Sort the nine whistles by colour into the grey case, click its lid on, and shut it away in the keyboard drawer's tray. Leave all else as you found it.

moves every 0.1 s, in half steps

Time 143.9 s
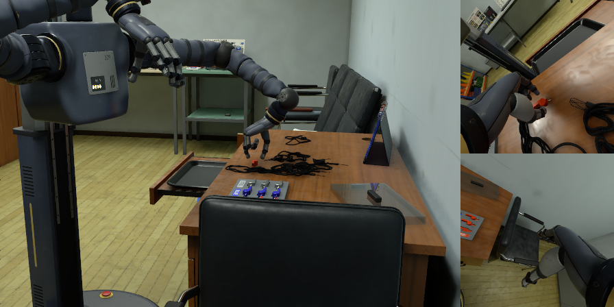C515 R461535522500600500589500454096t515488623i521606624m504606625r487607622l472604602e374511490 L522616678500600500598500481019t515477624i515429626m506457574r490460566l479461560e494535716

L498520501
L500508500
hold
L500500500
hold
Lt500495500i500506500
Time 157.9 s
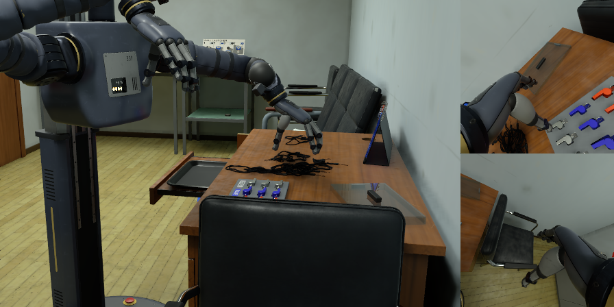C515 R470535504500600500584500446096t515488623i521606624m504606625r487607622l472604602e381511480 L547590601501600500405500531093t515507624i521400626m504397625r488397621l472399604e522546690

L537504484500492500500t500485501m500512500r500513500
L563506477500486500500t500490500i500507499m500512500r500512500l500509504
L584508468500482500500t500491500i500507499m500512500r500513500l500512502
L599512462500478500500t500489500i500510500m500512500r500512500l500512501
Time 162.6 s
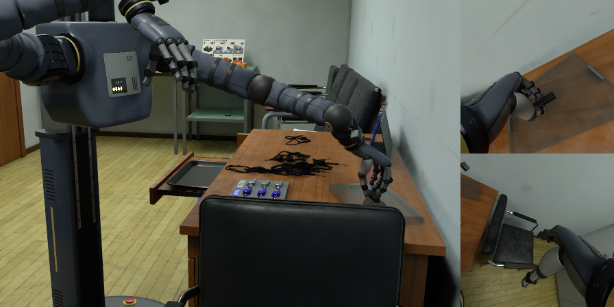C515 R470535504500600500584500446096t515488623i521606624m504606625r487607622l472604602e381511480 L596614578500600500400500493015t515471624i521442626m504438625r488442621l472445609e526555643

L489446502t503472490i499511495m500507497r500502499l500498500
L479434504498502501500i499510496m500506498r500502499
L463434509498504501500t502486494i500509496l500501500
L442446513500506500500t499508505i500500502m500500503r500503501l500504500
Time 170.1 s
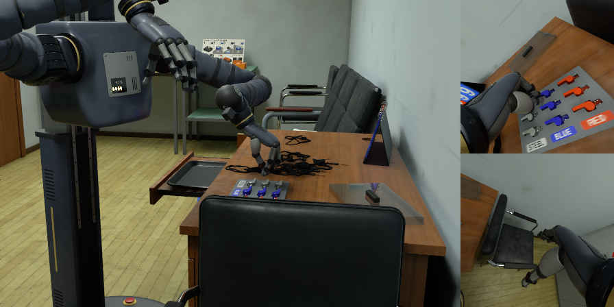C515 R470535504500600500584500446096t515488623i521606624m504606625r487607622l472604602e381511480 L526605591499600499402499518000t513447619i521452624m503446624r487444622l471442610e523559674

L589490484500490500500t503530504i501474501m501480501r500479500l500484500e510478496
L602490481500488500500t502532505m501484501r501486499e511478488
L608490480500488500500t502521503m501490500l501492499e511482484
L609492479499490498500r500498500l501494499
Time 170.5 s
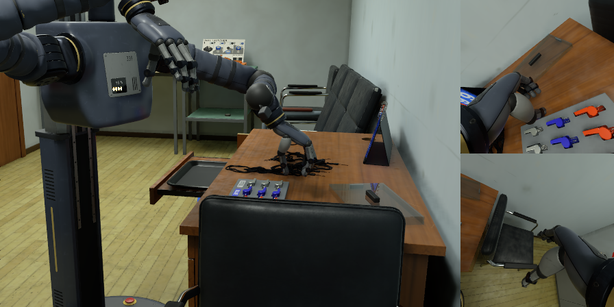C515 R470535504500600500584500446096t515488623i521606624m504606625r487607622l472604602e381511480 L548603587499600500400499509036t515478624i521427625m504428625r488427621l472427609e525555672

L610492480501490497500
L607494482501490497500
L603496483499488498500
L600502482499488498500e507490455
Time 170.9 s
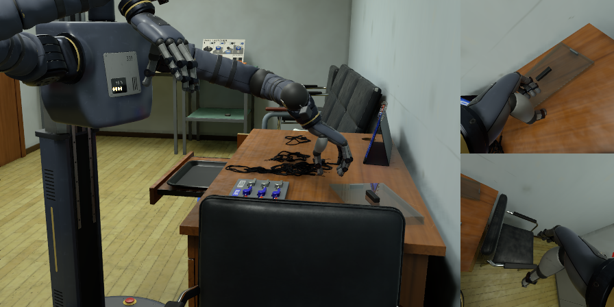C515 R470535504500600500584500446096t515488623i521606624m504606625r487607622l472604602e381511480 L570602583499600500400499501038t515480625i521427625m504427625r487426622l473424609e527554664

L597506482499490498500
L595508483501490497500
L586508483501492497500
L571506486501494497500
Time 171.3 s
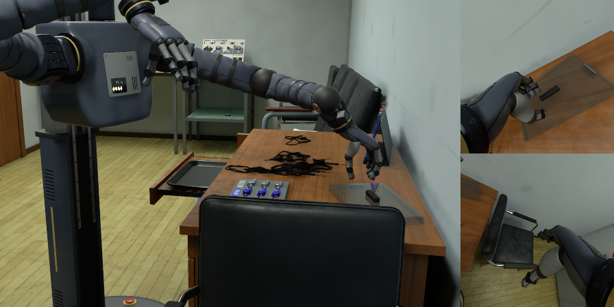C515 R470535504500600500584500446096t515488623i521606624m504606625r487607622l472604602e381511480 L590603580499600500400499495038t515480625i521427625m504427625r487426622l473424609e528552652

L553506490499494498500
L527504495
hold
L500500500501500497500
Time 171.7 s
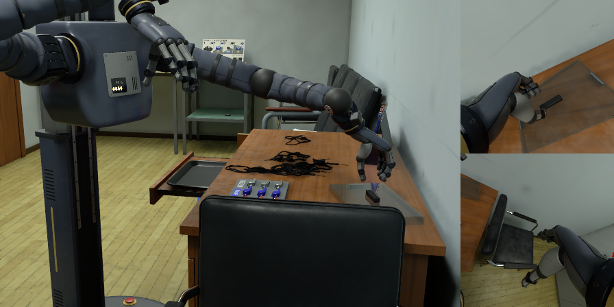C515 R470535504500600500584500446096t515488623i521606624m504606625r487607622l472604602e381511480 L595604579500600500400500493038t515480625i521427625m504427625r487426622l473424609e527551646

hold
hold
hold
L499514498
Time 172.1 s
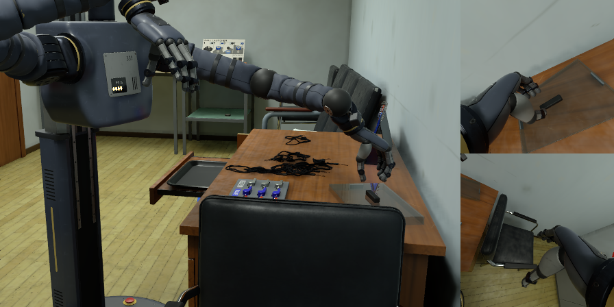C515 R470535504500600500584500446096t515488623i521606624m504606625r487607622l472604602e381511480 L595604579500600500400500493038t515480625i521427625m504427625r487426622l473424609e527552646

L500528496
L499534494
L499534494
L498530497
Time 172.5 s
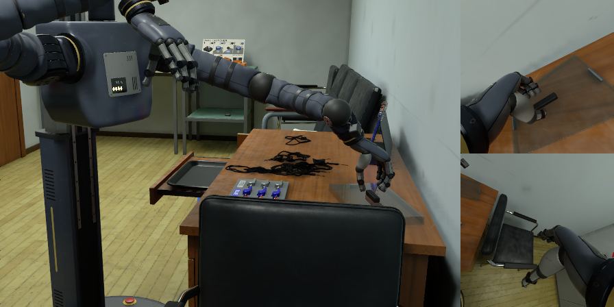C515 R470535504500600500584500446096t515488623i521606624m504606625r487607622l472604602e381511480 L595612578500600500400500493038t515480625i521427625m504427625r487426622l473424609e526554644

L500524500
L499518503
L498516501
hold
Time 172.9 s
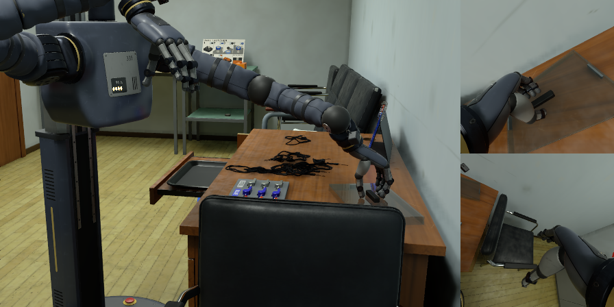C515 R470535504500600500584500446096t515488623i521606624m504606625r487607622l472604602e381511480 L595615578500600500400500493038t514480625i521427625m504427625r487426622l473424609e525556643

L499502498
Lt501500500
hold
Lt501494500i500503500m500504500r500504500l500505500
Li500504500m500505500r500505500l500506500
Li500504500m500505500r500505500l500505500
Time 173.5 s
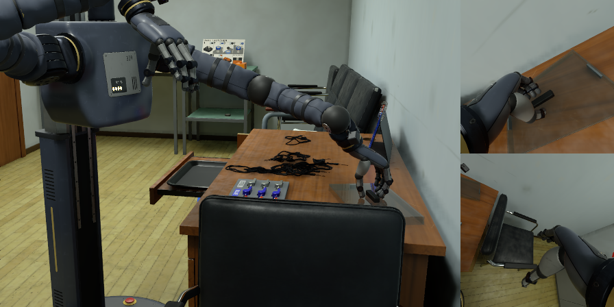C515 R470535504500600500584500446096t515488623i521606624m504606625r487607622l472604602e381511480 L595615578500600500400500493032t514477625i521429625m504430625r487429622l472428609e525557643

Lt501494500i500504500m500505500r500505500l500505500
Li500504500m500505500r500505500l500505500
Lt501493499i500504500m500505500r500505500l500505500
Lt500493499i500504500m500505500r500505500l500505500
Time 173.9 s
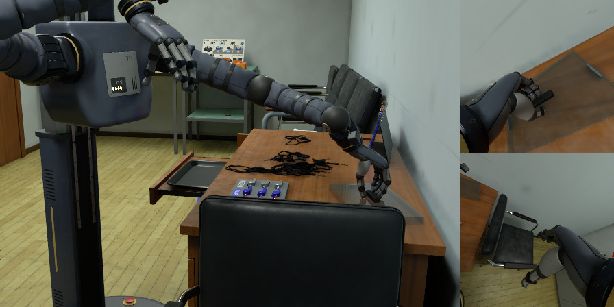C515 R470535504500600500584500446096t515488623i521606624m504606625r487607622l472604602e381511480 L595615578500600500400500493023t515473625i521434625m504436625r488436622l472434609e525557643

Li500504500m500505500r500505500l500505500
Lt500495500i500504500m499500500r500505500l500505500
Lt500495500i500504500m500499499r500500499l500505500
Lt500495500i500504500m500499500r500499500l500505500
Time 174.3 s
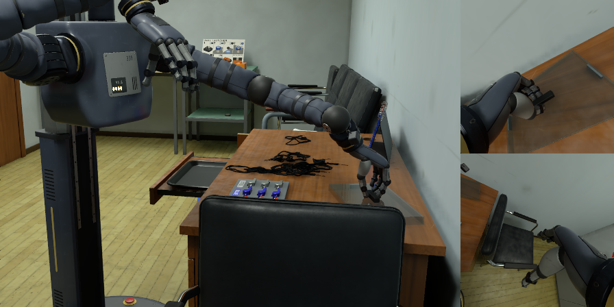C515 R470535504500600500584500446096t515488623i521606624m504606625r487607622l472604602e381511480 L595615578500600500400500493015t515468625i521438625m504438625r487439622l472441609e525556643

L500494500t500494500i499500500l500505500e504490502
L500484500t500493499l500505500
L496468500t501487496i499508498m500503499r500503499l500498500
L488460503500502500500t503475489i500517494m500507496r501505498
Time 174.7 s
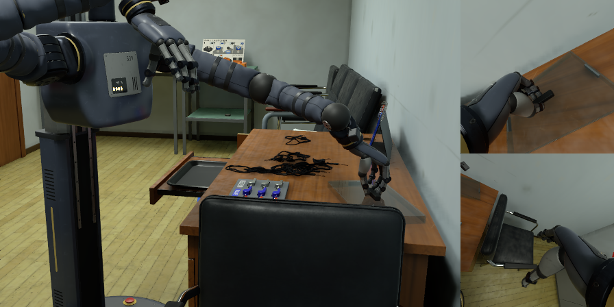C515 R470536504500600500584500446096t515488623i521606624m504606625r487607622l472604602e381511480 L594612578500600500400500493012t515465625i520437626m504437626r487438622l472446609e526554644

L486458504t504467483i499523491m501510495r501505498
L488464503
L494480501i499523491l501501500
L497494499i501524490
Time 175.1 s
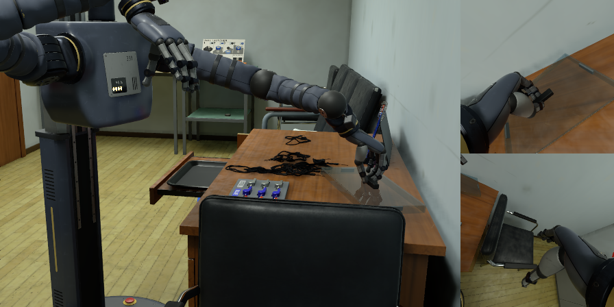C515 R470535504500600500584500446096t515488623i521606624m504606625r487607622l472604602e381511480 L592605578501600500400501494009t516463624i518437626m504439624r488441621l472442609e527552648

Li502525490m500509497r500502500
hold
hold
Lt501468484i496522491r500505498
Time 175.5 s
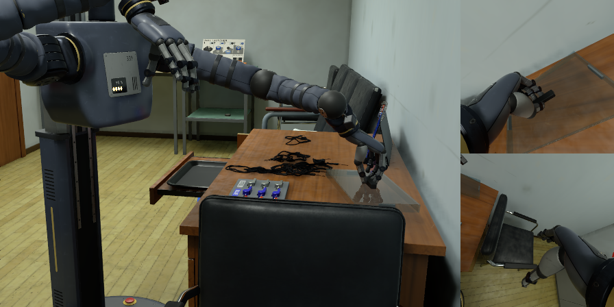C515 R470535504500600500584500446096t515488623i521606624m504606625r487607622l472604602e381511480 L592605578500600500400500494010t516465624i526440626m504439625r488439622l473443609e527552648

L496498500500502500500t502466484i494519492
L483492503500504500500
L467484507497506499500
L448474511497510499500i499522491r500503499
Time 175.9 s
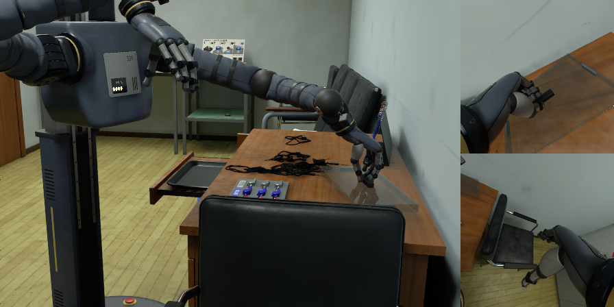C515 R470536504500600500584500446096t515488623i521606624m504606625r487607622l472604602e381511480 L589604579501600499400501496010t516464624i520438626m504439625r487441621l473443609e527553651

L430468516497512499500
L416472517497516499500t502468484i501523490e499492567
L407480518496518500500e497494566
L402490521496520500500e493500564
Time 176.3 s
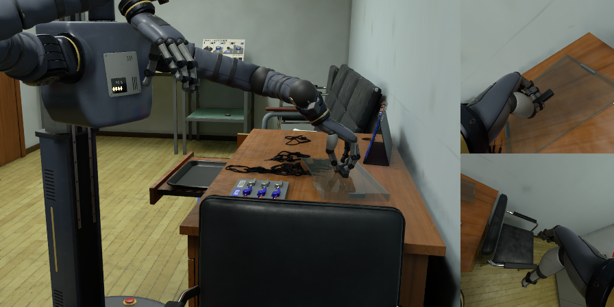C515 R470535504500600500584500446096t515488623i521606624m504606625r487607622l472604602e381511480 L572599582502600497400502507010t516464624i520438626m504440625r487441621l473443609e527552665

L401496522496520498500e489504561
L398498522496520498500e488502552
L396500518497520499500t501468484
L397500520497522499500
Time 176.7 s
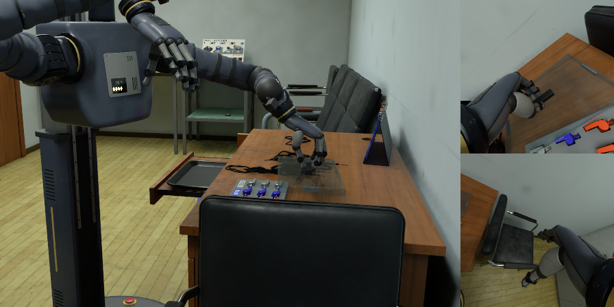C515 R470535504500600500584500446096t515488623i521606624m504606625r487607622l472604602e381511480 L550598587503600494403504522010t516464624i520439626m504439625r487441621l473443609e525553676

L400502521496522498500
L404502520496520498500
L410506519497516499500e490504525
L422516516497512499500e491508515
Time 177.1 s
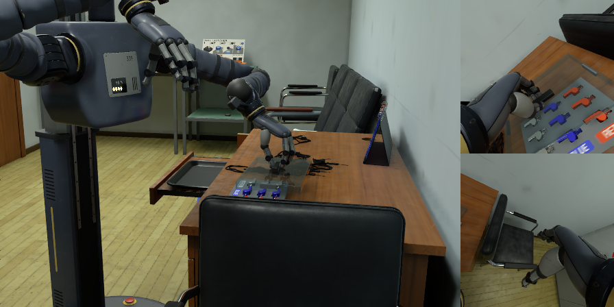C515 R470535504500600500584500446096t515488623i521606624m504606625r487607622l472604602e381511480 L530599591504599490407507535010t516464624i520439626m504439625r487441621l473443609e522554684

L439526512497508499500e490516511
L455530507t500468485r501503499e492518503
L472526504501502502500
L485516502
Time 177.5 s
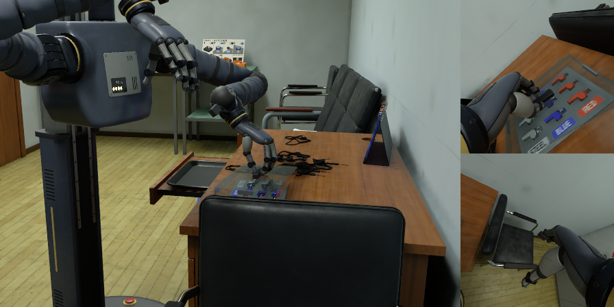C515 R470535504500600500584500446096t515488623i521606624m504606625r487607622l472604602e381511480 L520604593504599489408508539010t515464624i520439626m504439625r487440621l473443609e520557685

hold
hold
hold
hold
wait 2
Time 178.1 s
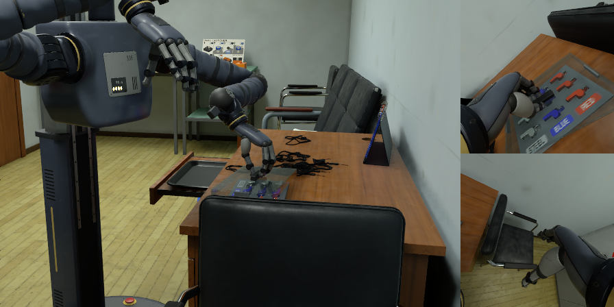C515 R470535504500600500584500446096t515488623i521606624m504606625r487607622l472604602e381511480 L519605593504599490408507539010t515464624i520439626m504440625r488440621l473443609e520558685

L503502501503492501500
L504506500504482500500
L504508500506480501500
L503510501506482501500
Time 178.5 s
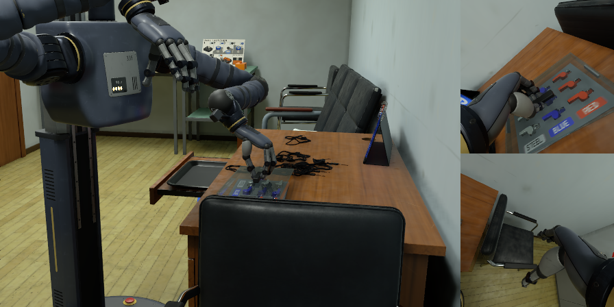C515 R470535504500600500584500446096t515488623i521606624m504606625r487607622l472604602e381511480 L520607593504600493404506529010t515464624i520439626m504440625r488440621l473443609e520560681

L503514501
L500514500502496499500
L500508500
hold
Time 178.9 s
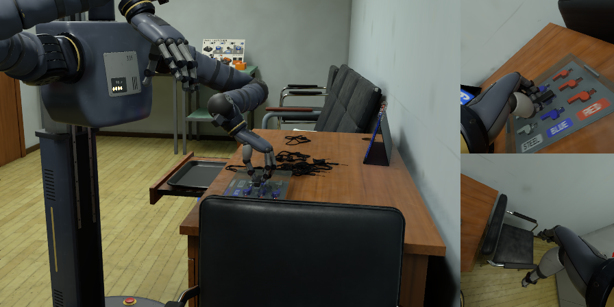C515 R470535504500600500584500446096t515488623i521606624m504606625r487607622l472604602e381511480 L520609593504600495403506525010t515464624i520439626m504440625r488440621l473443609e520562679

L500500500
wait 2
L498504501499500503500
L497508502498500504500
L499512503498500504500
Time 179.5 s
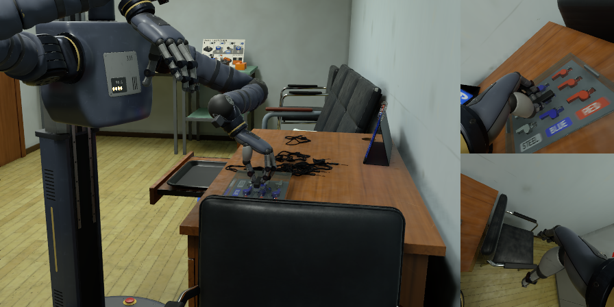C515 R470535504500600500584500446096t515488623i521606624m504606625r487607622l472604602e381511480 L520611593503600494403504525010t515464624i520439626m504440625r488440621l473443609e520562679

L498512501
L500512500
L500514500
L500514500
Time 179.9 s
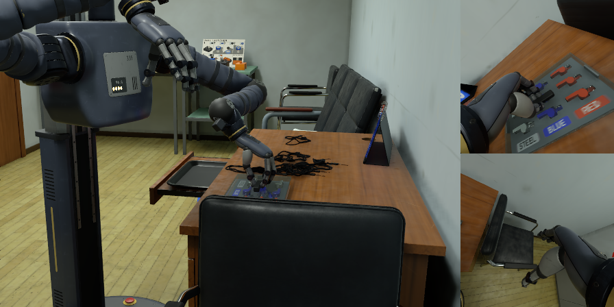C515 R470535504500600500584500446096t515488623i521606624m504606625r487607622l472604602e381511480 L520613593502600493403504525010t515464624i520440626m504440625r488440621l473443609e519563680

L500516500t500467484m500507497r500502499
L500522500
L500526500
Lt505466483i500520492m501508497r500503499
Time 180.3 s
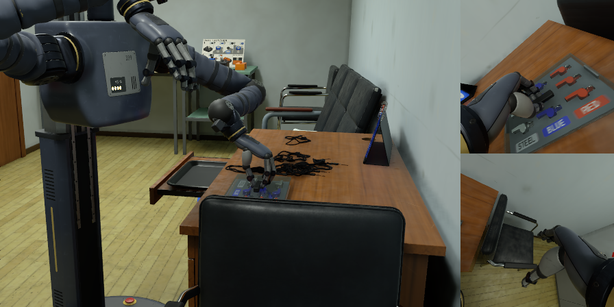C515 R469535505500600500584500446096t515488623i521606624m504606625r487607622l472604602e381511480 L520614593503600493403505525010t514464624i520439626m503440625r487440621l473443609e519564680

hold
hold
hold
L502512499
L502498499
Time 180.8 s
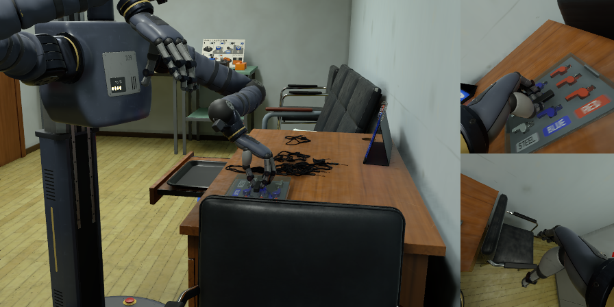C515 R469535505500600500584500446096t515488623i521606624m504606625r487607622l472604602e381511480 L520614593502600493403504525010t516464624i522439626m504440625r487440621l473443609e519564680

L502484499e507488496
L502468499
L498452501
L497446502
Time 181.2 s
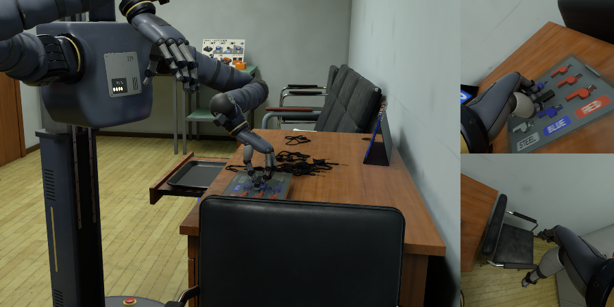C515 R470535504500600500584500446096t515488623i521606624m504606625r487607622l472604602e381511480 L520609593502600494403503525010t516464624i523439626m504439625r487440621l473443609e520561680

L497448499
L500456500
L500472500
hold
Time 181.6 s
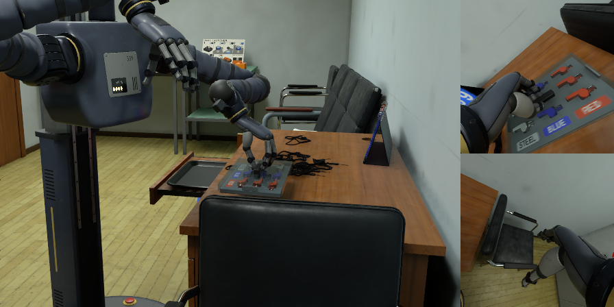C515 R470535504500600500584500446096t515488623i521606624m504606625r487607622l472604602e381511480 L520600593502600493403503525010t516464624i523439626m504439625r487440621l473443609e522559679

hold
hold
hold
B498500503
B492500513
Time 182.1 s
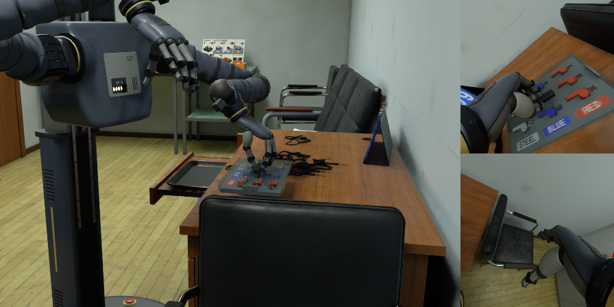C515 R470536504500600500584500446096t515488623i521606624m504606625r487607622l472604602e381511480 L520600594502600494403503525010t516464624i523439626m504439625r487440621l473443609e521559679

B484500528
R497496507 L496494505 B475499544
B468498556
L497494507 B463498565
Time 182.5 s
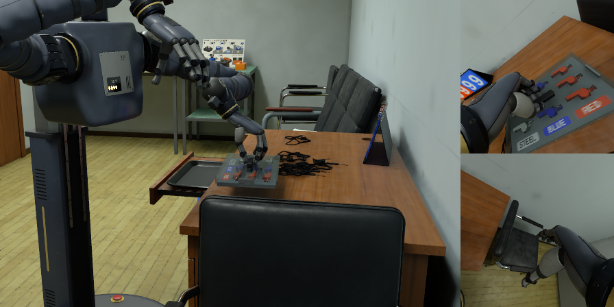C515 R475536518500600500590501457096t515488623i521606624m504606625r487607622l472604602e389511484 L513600612502600494401503514010t516464624i523439626m504439625r487440621l473443609e505559698

B459497569
R497500499 B457497573
Lm500509496r501505498 B457497572
B459497568
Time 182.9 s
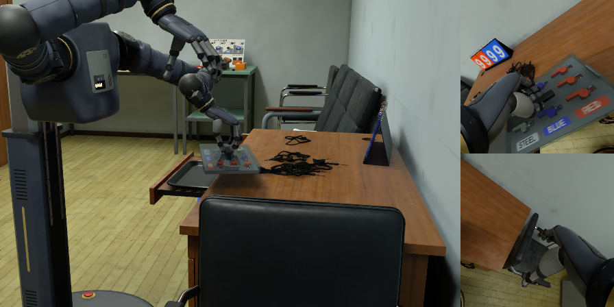C515 R478535544500600500597500477096t515488623i521606624m504606625r487607622l472604602e402511492 L496600645504600494400503492010t516464624i523439626m504439625r487440621l473443609e469558726

B463498562
B469498552
B476499541
R502502496 B483499528
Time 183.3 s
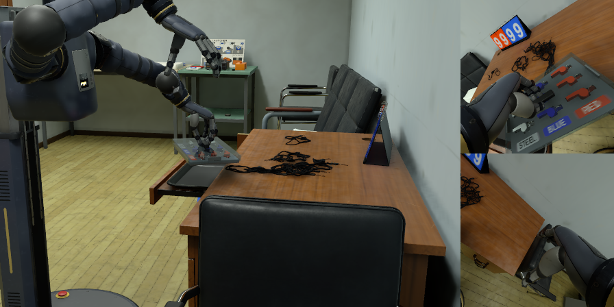C515 R477535564500600500600500493096t515488623i521606624m504606625r487607622l472604602e411511500 L478600666505600495403504476010t516464624i523439626m504439625r488440621l473443609e439558742

R502502496 L502498496 B492500513
R501502494
hold
hold
